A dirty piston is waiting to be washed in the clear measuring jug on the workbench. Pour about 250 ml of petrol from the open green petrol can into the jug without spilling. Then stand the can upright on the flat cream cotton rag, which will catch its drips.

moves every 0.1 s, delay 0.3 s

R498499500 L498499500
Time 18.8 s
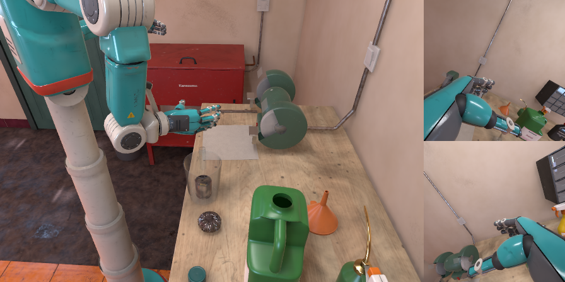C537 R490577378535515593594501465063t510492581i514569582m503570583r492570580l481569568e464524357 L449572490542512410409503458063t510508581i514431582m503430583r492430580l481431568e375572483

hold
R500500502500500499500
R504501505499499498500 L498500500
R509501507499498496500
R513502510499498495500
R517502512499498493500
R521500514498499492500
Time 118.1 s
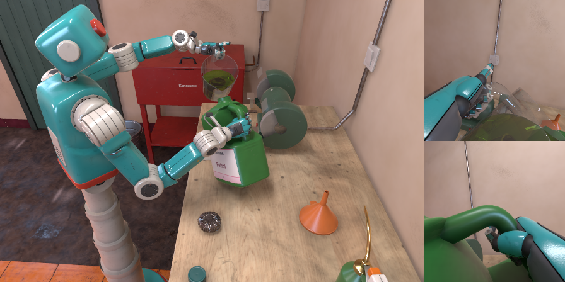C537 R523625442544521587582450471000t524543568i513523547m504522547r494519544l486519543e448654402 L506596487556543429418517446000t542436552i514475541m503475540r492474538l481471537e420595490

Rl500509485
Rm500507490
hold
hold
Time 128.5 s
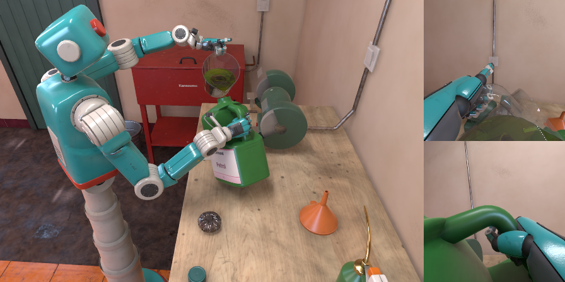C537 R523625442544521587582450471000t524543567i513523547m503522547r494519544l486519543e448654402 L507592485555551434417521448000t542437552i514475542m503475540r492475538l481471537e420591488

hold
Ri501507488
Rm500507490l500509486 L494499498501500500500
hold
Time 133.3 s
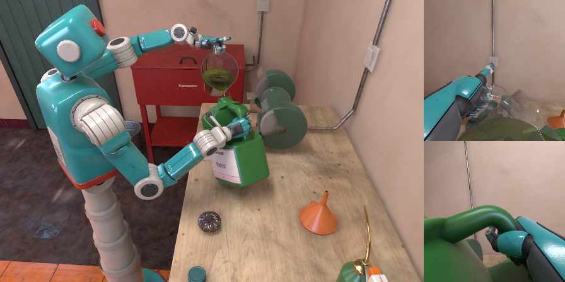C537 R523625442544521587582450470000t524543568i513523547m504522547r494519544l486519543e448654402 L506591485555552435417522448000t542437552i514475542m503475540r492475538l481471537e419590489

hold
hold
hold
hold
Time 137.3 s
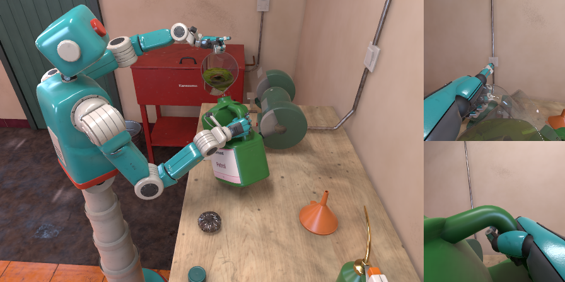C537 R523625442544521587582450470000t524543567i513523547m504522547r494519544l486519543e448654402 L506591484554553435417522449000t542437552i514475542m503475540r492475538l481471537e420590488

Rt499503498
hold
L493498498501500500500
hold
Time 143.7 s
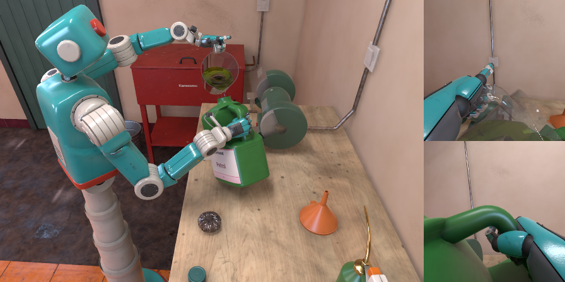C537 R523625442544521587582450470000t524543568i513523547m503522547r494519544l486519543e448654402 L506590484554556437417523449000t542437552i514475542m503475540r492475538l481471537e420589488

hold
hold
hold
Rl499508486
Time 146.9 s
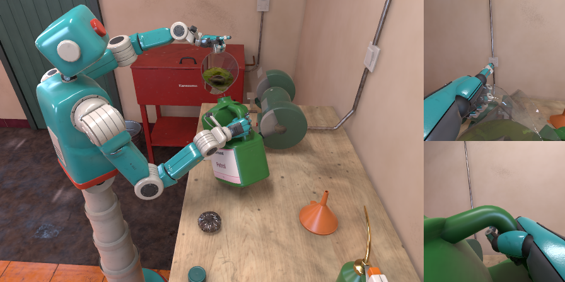C537 R523625442544521587582450470000t524543567i513523547m503522547r495519544l486519543e448654402 L506590484554556437417523449000t542437552i514475542m503475540r492475538l481471537e420589488

Rm501507490l499508486 L495498498
Rr499509491 L495498498501501501500
hold
L494499498
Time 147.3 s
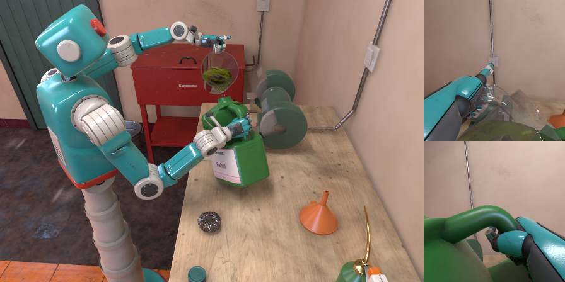C537 R523625442544521587582450470000t524543567i513523547m503522547r495519544l486519543e448654402 L506590484554556437417523449000t542437552i514475542m503475540r492475538l481471537e420589488

L494498498500500501500
Rm500507490 L494498498
L495498497
Rt499503498 L495498497501500501500
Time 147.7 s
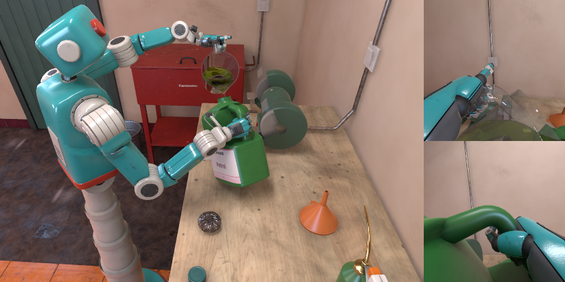C537 R523625442544521587582450470000t524543567i513523547m504522547r494519544l486519543e448654402 L507590484553557437416523450000t542437552i514475542m503475540r492475538l481471537e421589487

hold
Ri501508488 L494499498500501501500
Rr498509491 L494499497500501501500
hold
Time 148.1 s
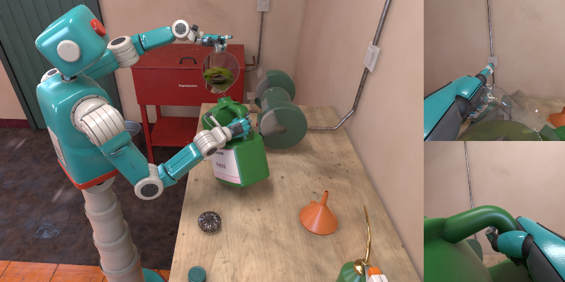C537 R523625442544521587582450470000t524543567i513523547m504522547r494519544l486519543e448654402 L507589483552557437416522450000t542437552i514475542m502475540r492475538l481471537e422588485

hold
L493498498
L493498498500500501500
Rt498504498m499507490r500509491 L493499497
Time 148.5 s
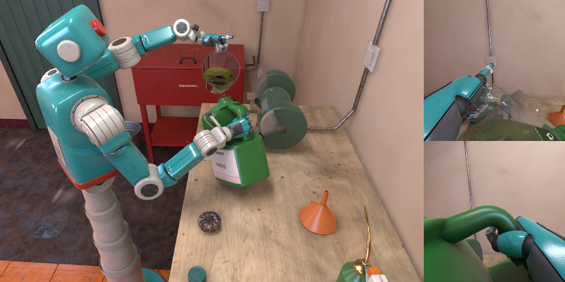C537 R523625442544521587582450470000t524543567i513523547m504522547r494519544l486519543e448654402 L508589483551558436415522451000t542437552i514475542m503475540r492475538l481471537e423588483

hold
Rl500509486
Rm500507490
hold
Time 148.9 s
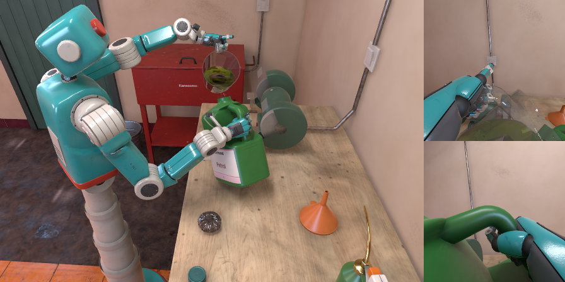C537 R523625442544521587582450470000t524543567i513523547m503522547r494519544l486519543e448654402 L508589483551558436415521451000t542437552i514475542m503475540r492475538l481471537e424588481

hold
hold
hold
L493499498
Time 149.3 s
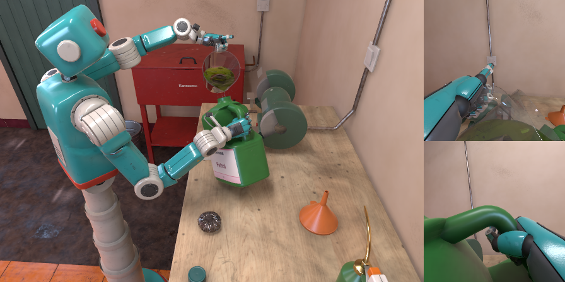C537 R523625442544521587582450470000t524543567i513523547m503522547r494519544l486519543e448654402 L508589483551558436415521451000t542437552i514475542m503475540r492475538l481471537e424588481

Rm501507490
hold
hold
hold
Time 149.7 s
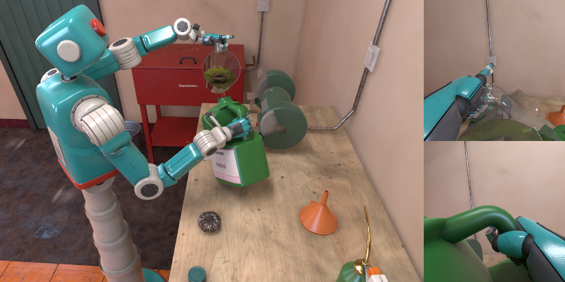C537 R523625442544521587582450470000t524543567i513523547m503522547r494519544l486519543e448654402 L508589483551558436415521451000t542437552i514475542m503475540r492475538l481471537e425588480

L491500497501501501500
L492499497
Rm500507490l499508486
Le498502502
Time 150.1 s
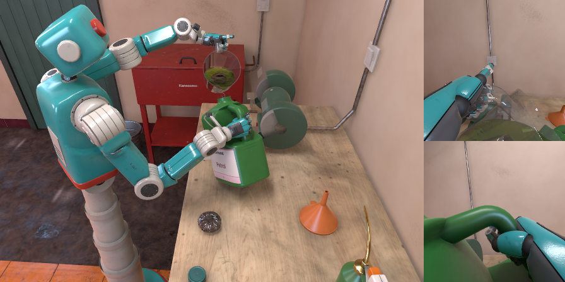C537 R523625442544521587582450470000t524543567i513523547m504522547r494519544l486519543e448654402 L508589483551558436415521451000t542437552i514475542m503475540r492475538l481471537e425588480

Re503499503 L492500498e497502506
Re504501504 Le499502502
Re505503504 L492500498e501501497
Re505502503 Le501500497
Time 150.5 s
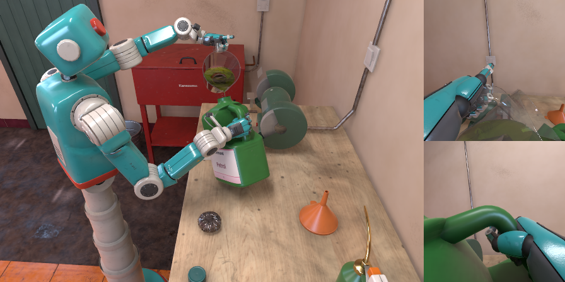C537 R523625442544521587582450470000t524543567i513523547m504522547r494519544l486519543e448654402 L508589483550559436415521452000t542437552i514475542m503475540r492475538l481471537e425588479

Re505502503 Le500501499
Re505502503 Le500501499
Ri502507488e505502503 Le500501498
Re506503503 L492499498501500500500e500501498
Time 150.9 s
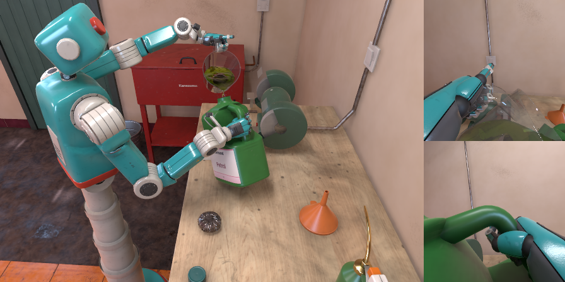C537 R523625442544521587582450470000t524543567i513523547m504522547r494519544l486519543e447653402 L508589483550559436415521452000t542437552i514475542m503475540r492475538l481471537e425588479

Rr499509491 Le499501498
Re504501503 Le500500499
Le500500497
Rm499507490
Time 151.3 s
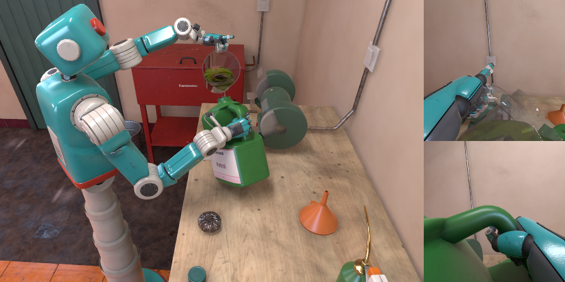C537 R523626442544521587582450470000t524543567i513523547m504522547r494519544l486519543e447654402 L508589483550559437415521452000t542437552i514475542m503475540r492475538l481471537e425588479

hold
hold
Rm500507490
Rl500509486
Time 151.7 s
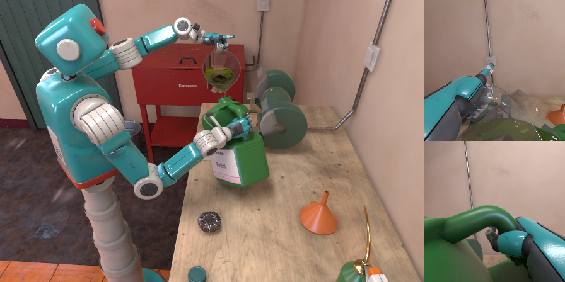C537 R523625442544521587582450470000t524543567i513523547m503522547r494519544l486519543e447653402 L508589483550559437415522452000t542437552i514475542m503475540r492475538l481471537e425588479

hold
hold
hold
L492499497
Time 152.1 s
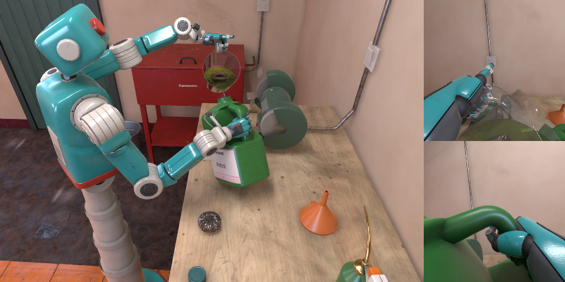C537 R523625442544521587582450470000t524543567i513523547m503522547r494519544l486519543e447653402 L508589483550559437415521452000t542437552i514475542m503475540r492475538l481471537e425588479

Rm501507490
hold
Ri501507488
hold
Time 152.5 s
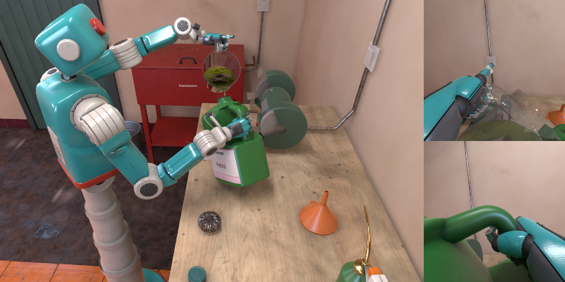C537 R523625442544521587582450470000t524543567i513523547m503522547r494519544l486519543e447653402 L508589483550559437415521452000t542437552i514475542m503475540r492475538l481471537e425588479

hold
Rm500507490
hold
hold
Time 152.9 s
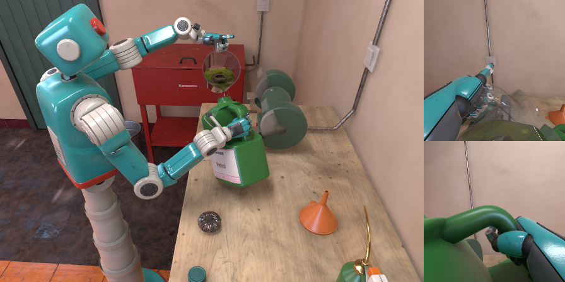C537 R523625442544521587582450470000t524543567i513523547m504522547r494519544l486519543e447653402 L508589483550559437415521452000t542437552i514475542m503475540r492475538l481471537e425588479

Rl499508486
hold
hold
L492499498501499500500
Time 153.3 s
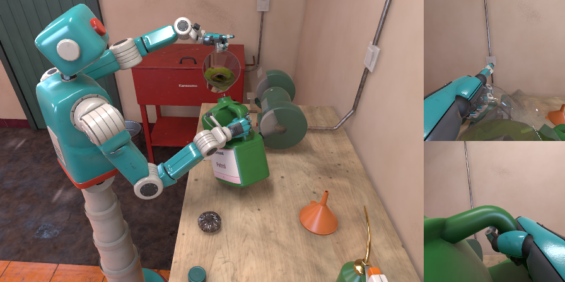C537 R523625442544521587582450470000t524543567i513523547m504522547r494519544l486519543e447653402 L508589483550559437415521452000t542437552i514475542m503475540r492475538l481471537e425588479

hold
Rt499504498
hold
hold
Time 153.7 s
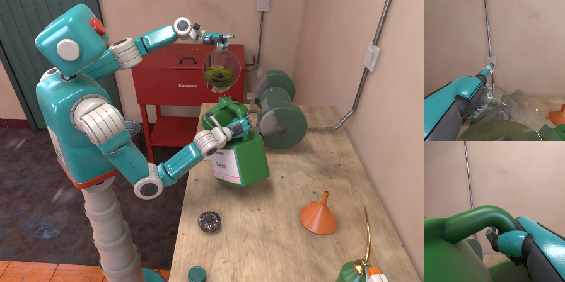C537 R523625442544521587582450470000t524543567i513523547m504522547r494519544l486519543e447653402 L508589483551560438415522452000t542437552i514475542m503475540r492475538l481471537e425588479

Rm499507490 L492499497
hold
hold
hold
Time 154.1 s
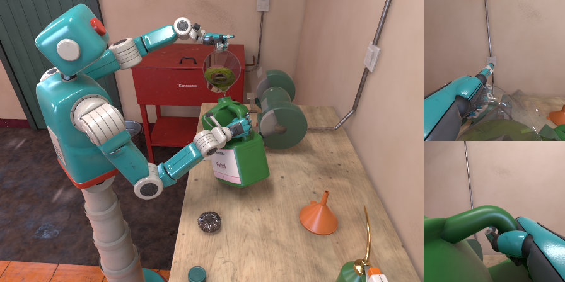C537 R523625442544521587582450470000t524543567i513523547m504522547r494519544l486519543e447653402 L508589483551559438415522452000t542437552i514475542m503475540r492475538l481471537e425588480

Rm500507490
L492499498501500501500
hold
L492499497
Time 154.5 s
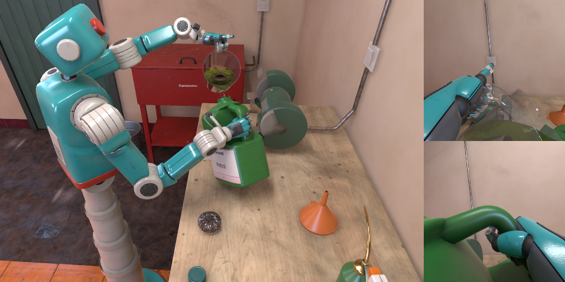C537 R523625442544521587582450470000t524543567i513523547m503522547r494519544l486519543e447653402 L508589483551559438415522452000t542437552i514475542m503475540r492475538l481471537e425588480

Rm501507490l500509486
hold
hold
hold
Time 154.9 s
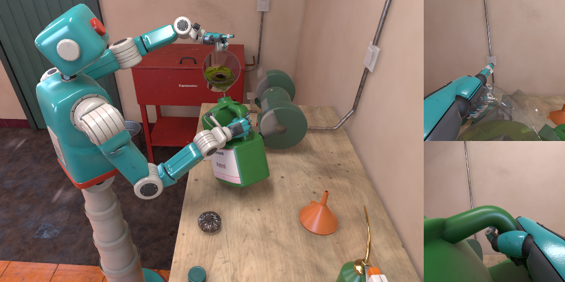C537 R523625442544521587582450470000t524543567i513523547m503522547r494519544l486519543e447653402 L508588483550560438415522452000t542437552i514475542m503475540r492475538l481471537e425587479

hold
hold
L492499497
hold
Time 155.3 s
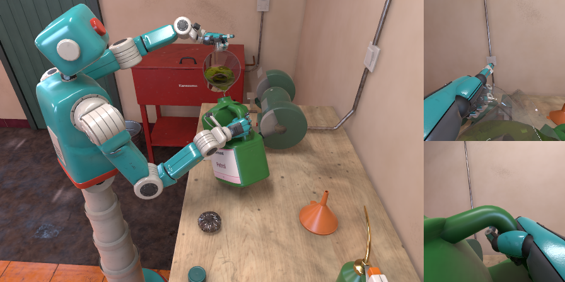C537 R523625442544521587582450470000t524543567i513523547m504522547r494519544l486519543e447653402 L508588483550560438415522452000t542437552i514475542m503475540r492475538l481471537e425587479

hold
Rt498504497m500507490
hold
L492499497501500500500
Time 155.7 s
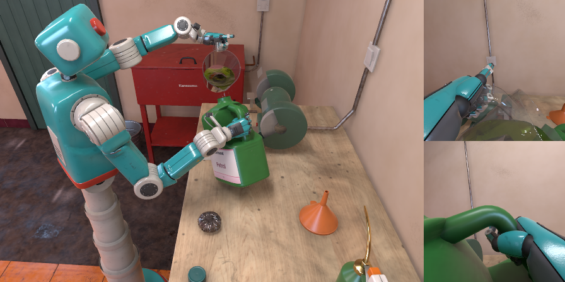C537 R523625442544521587582450470000t524543567i513523547m504522547r494519544l486519543e447653402 L508588482550560438415522452000t542437552i514475542m503475540r492475538l481471537e425587479

Rl499508486
hold
hold
L492500498
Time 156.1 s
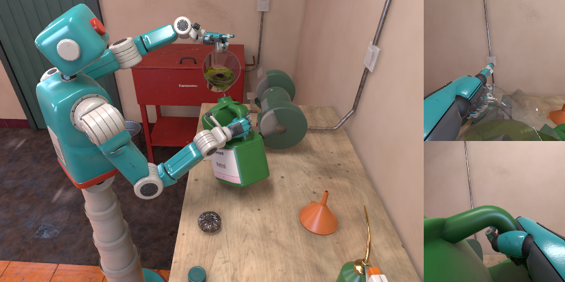C537 R523625442544521587582450470000t524543567i513523547m504522547r494519544l486519543e447653402 L508588482550560438415522452000t542437552i514475542m503475540r492475538l481471537e425587479

hold
hold
Rm499507490
Rt499503498
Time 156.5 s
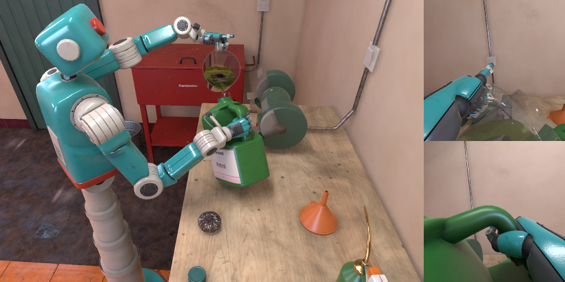C537 R523625442544521587582450470000t524543567i513523547m504522547r494519544l486519543e447653402 L508588482550560438415522452000t542437552i514475542m503475540r492475538l481471537e425587479

hold
hold
Rm500507490 L492499498
hold
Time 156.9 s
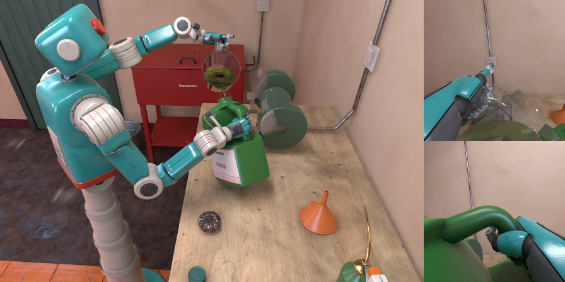C537 R523625442544521587582450470000t524543567i513523547m503522547r494519544l486519543e447653402 L508588482550560438415522452000t542437552i514475542m503475540r492475538l481471537e425587480

Rt498503499
Rm501507490
hold
Rl500509486
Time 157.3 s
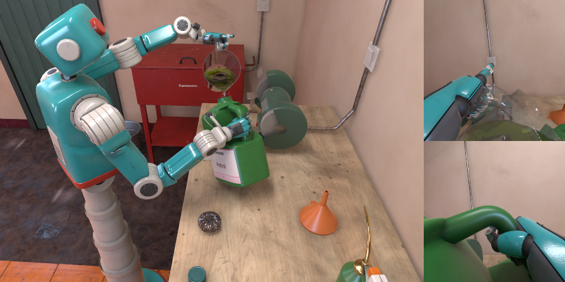C537 R523625442544521587582450470000t524543567i513523547m503522547r494519544l486519543e447653402 L508588482550561438415522452000t542437552i514475542m503475540r492475538l481471537e425587479

hold
L492499497
hold
hold
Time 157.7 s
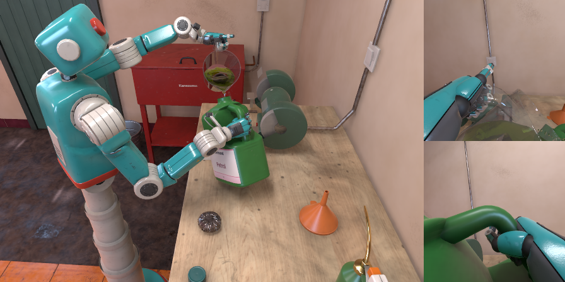C537 R523625442544521587582450470000t524543568i513523547m504522547r494519544l486519543e447653402 L508588482550560438415522452000t542437552i514475542m503475540r492475538l481471537e425587479

Rt499504497
L492500498501500500500
hold
L492499498
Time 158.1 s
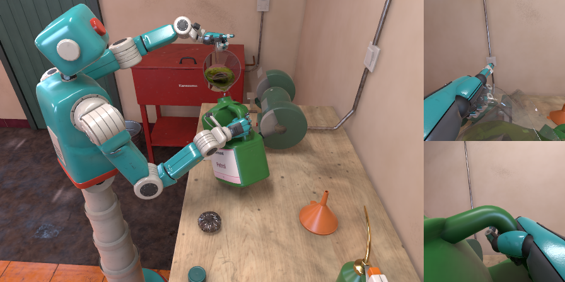C537 R523625442544521587582450470000t524543568i513523547m504522547r494519544l486519543e447653402 L508588482550561438415522452000t542437552i514475542m503475540r492475538l481471537e425587479

Rm500507490
hold
hold
hold
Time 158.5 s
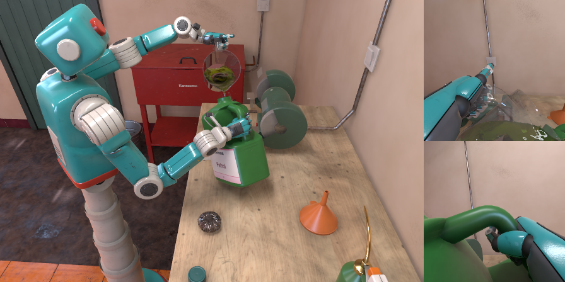C537 R523625442544521587582450470000t524543567i513523547m504522547r494519544l486519543e447653402 L508588482551561439415523453000t542437552i514475542m503475540r492475538l481471537e425587479

Rl499508486
hold
L492499498501500501500
L492499497
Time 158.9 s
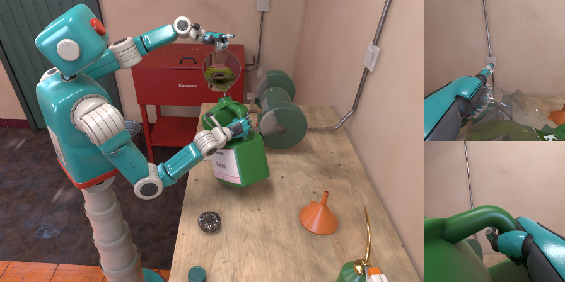C537 R523625442544521587582450470000t524543567i513523547m504522547r494519544l486519543e447653402 L508588482551561439415523453000t542437552i514475542m503475540r492475538l481471537e425587479

hold
Rm499507490 Ll500500499
hold
L491500498
